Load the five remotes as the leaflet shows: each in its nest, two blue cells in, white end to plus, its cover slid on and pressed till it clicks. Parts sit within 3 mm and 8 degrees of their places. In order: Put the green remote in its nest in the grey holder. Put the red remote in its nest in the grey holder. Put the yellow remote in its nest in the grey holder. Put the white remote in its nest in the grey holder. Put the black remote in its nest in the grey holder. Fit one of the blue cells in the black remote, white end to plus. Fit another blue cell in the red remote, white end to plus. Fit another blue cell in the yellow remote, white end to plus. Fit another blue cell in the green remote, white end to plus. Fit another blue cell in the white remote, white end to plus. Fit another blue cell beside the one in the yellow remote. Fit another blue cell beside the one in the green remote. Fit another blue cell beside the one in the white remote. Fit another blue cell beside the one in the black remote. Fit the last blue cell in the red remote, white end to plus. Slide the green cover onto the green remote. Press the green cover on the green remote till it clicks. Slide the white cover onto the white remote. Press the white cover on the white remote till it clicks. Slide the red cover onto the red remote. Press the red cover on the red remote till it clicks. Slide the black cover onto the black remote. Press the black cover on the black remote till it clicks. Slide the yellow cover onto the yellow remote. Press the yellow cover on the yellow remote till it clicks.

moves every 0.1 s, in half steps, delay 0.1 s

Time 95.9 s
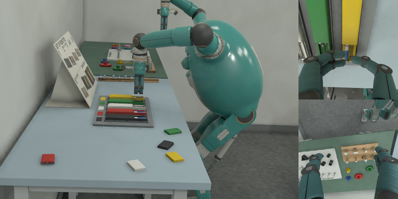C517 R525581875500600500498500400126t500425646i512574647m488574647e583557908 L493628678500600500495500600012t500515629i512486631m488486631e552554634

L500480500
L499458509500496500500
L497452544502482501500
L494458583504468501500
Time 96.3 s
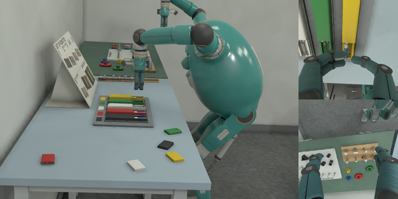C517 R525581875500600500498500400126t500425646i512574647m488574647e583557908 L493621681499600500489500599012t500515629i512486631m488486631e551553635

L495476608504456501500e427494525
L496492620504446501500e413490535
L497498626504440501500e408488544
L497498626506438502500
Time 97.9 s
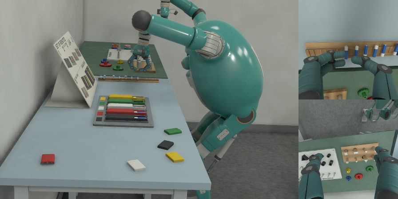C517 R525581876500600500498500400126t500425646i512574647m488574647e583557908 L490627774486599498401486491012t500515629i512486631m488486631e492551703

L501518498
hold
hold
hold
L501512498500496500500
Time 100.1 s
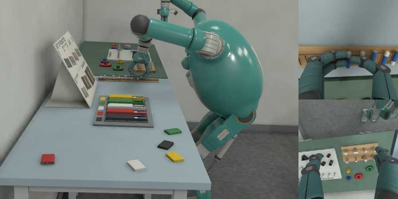C517 R525581875500600500498500400126t500425646i512574647m488574647e583557908 L490635773486599498402486489005t500512629i512491631m488490630e491555703

L500498500
L500482500
L501458496500502500500
L499432480498512499500
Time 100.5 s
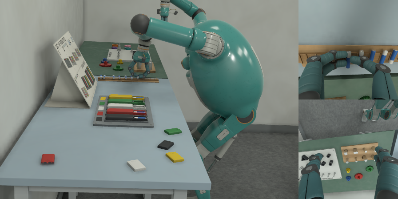C517 R525581876500600500498500400126t500425646i512574647m488574647e583557908 L490630773486599498402486489004t500512629i512491631m488490630e492552702

L498420457497524498500m500504498
L501436423495534497500
L506464395492540497500e536480397
L505486382489542498500e544490389
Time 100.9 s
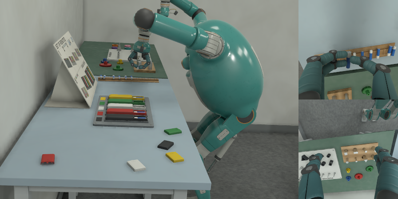C517 R525581876500600500498500400126t500425646i512574647m488574647e583557908 L491617758487599498402488513004t500512629i512491631m488490630e498546685

L501496382489546498500e551502390
L502502380489548498500e561510389
L501502377488550499500e572510394
L503502379488552499500e582510401
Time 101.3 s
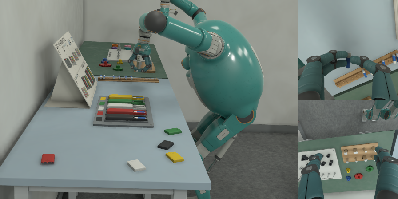C517 R525581875500600500498500400126t500425646i512574647m488574647e583557908 L491617731487599495412490547004t500512629i512491631m488490630e511547661

L502504380489554502500e595510407
L500504379489554502500
L501502377488552504500
L501500375489552505500
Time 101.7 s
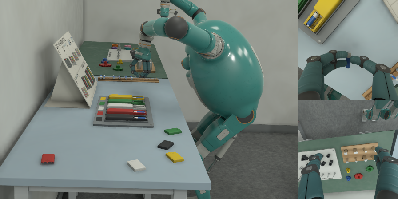C517 R525581875500600500498500400126t500425646i512574647m488574647e583557908 L491617705483598494438494578004t500512629i512491631m488490630e534550642

L501498377491550506500
L501498377491548506500
L503498379491546506500
L503504381494542505500
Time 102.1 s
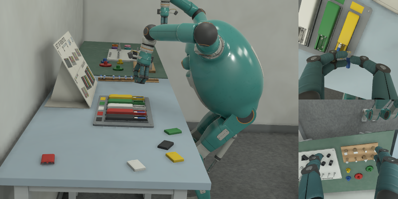C517 R525581875500600500498500400126t500425646i512574647m488574647e583557908 L491617678476597495470497595004t500512629i512491631m488490630e562553633

L502512390494536505500e588512495
L502530419495530504500
L500544450498522503500
L500544478498512503500
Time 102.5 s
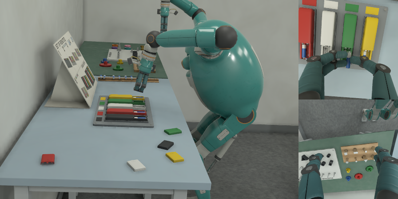C517 R525581875500600500498500400126t500425646i512574647m488574647e583557908 L492623660473596499492499600004t500512629i512491631m488490630e576554633

L499534494
L501518503
hold
hold
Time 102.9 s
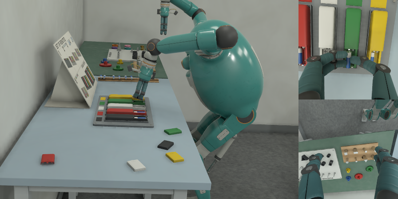C517 R525581875500600500498500400126t500425646i512574647m488574647e583557908 L492628659472596499494499600004t500512629i512491631m488490630e576554633

L500500500
hold
L498508499
L496516499
L496516499499500502500
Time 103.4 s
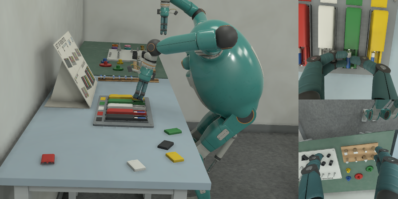C517 R525581875500600500498500400126t500425646i512574647m488574647e583557908 L491630659472596499493500600004t500512629i512491631m488490630e575554633

L498512499
L503508499
L504504501
L504502501
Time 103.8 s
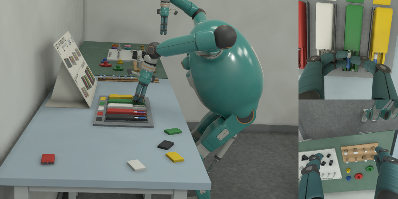C517 R525581875500600500498500400126t500425646i512574647m488574647e583557908 L491631659471596498493500600004t500512629i512491631m488490630e574554633

L504500501
hold
hold
hold
Lt500497499i500502500m500502499
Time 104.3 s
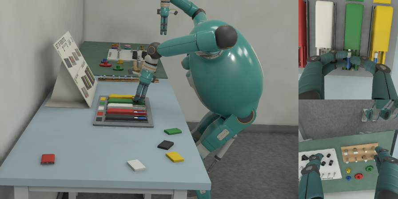C517 R525581875500600500498500400126t500425646i512574647m488574647e583557908 L492631659471596498493500600004t500512629i512491631m488490630e575554633

Lt500501500i500501500m500501500
Lt500502500i500498500m500498500
Lt500503500i500497500m500497500
Li500495500m500496500
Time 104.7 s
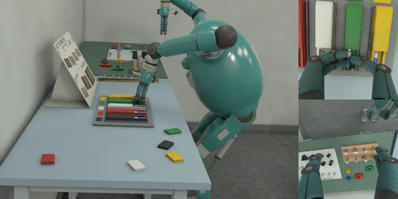C517 R525581875500600500498500400126t500425646i512574647m488574647e583557908 L492631659471596498493500600006t500513629i512490631m488490630e575554633

Li500497500
hold
hold
L498496499502500494500
L498488499501502484500
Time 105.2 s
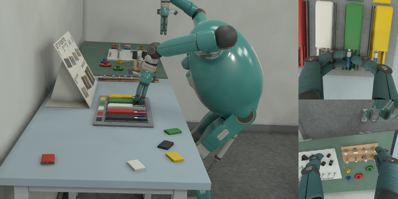C517 R525581875500600500498500400126t500425646i512574647m488574647e583557908 L492631659472596498493500600011t500515630i512486631m488487630e574554633

L499484509500502476500
L499488526501502467500
L501498527503500468500
L501510513501500477500
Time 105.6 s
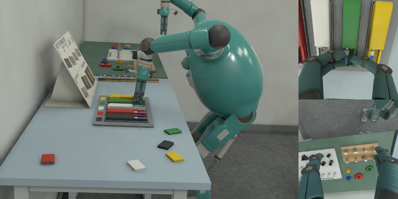C517 R525581875500600500498500400126t500425646i512574647m488574647e583557908 L492629662491600500495500600011t500515630i512486631m488487630e563553633

L503518502500500486500
L503520499
L501516498i500499500
L501510496
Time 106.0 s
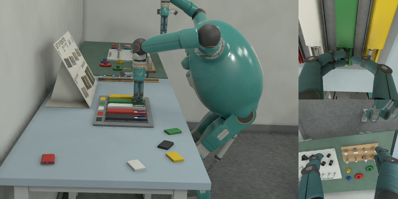C517 R525581875500600500498500400126t500425646i512574647m488574647e583557908 L493632663500600500495500600011t500515630i512487630m488487630e559554633

L501500496
L499492497i500498501m500499501
L499482494
L502472487i500500501
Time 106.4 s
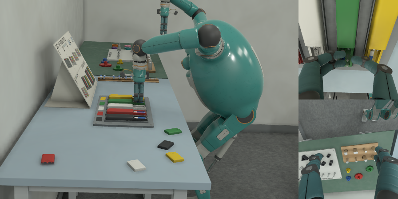C517 R525581875500600500498500400126t500425646i512574647m488574647e583557908 L493631662500600500495500600012t500515630i512486630m488487630e559554633

L502476487
L500488493
hold
hold
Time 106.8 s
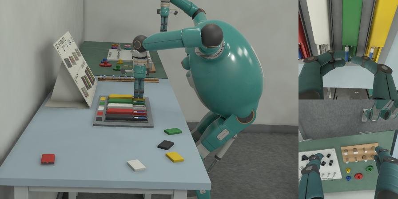C517 R525581875500600500498500400126t500425646i512574647m488574647e583557908 L493627660500600500495500600012t500515630i512486631m488486630e561553633

hold
L500480500
L500460510500496500500
L497454547503484499500
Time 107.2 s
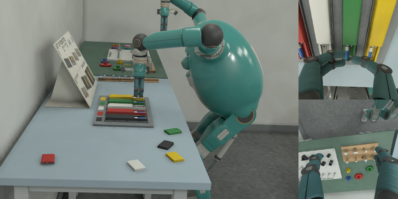C517 R525581875500600500498500400126t500425646i512574647m488574647e583557908 L493625661500600500494500600012t500515630i512486631m488486631e561553633

L492460586503472499500
L490476611503462499500
L488492620503454499500
L489500626504450501500e417488526
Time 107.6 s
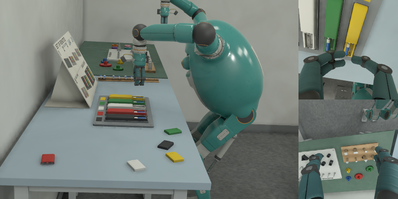C517 R525581875500600500498500400126t500425646i512574647m488574647e583557908 L491618683499600502467498594012t500515630i512486631m488486631e550552635

L489502626506446502500e413484535
L488500625505442503500
L489502626505440503500
L488500625505440503500
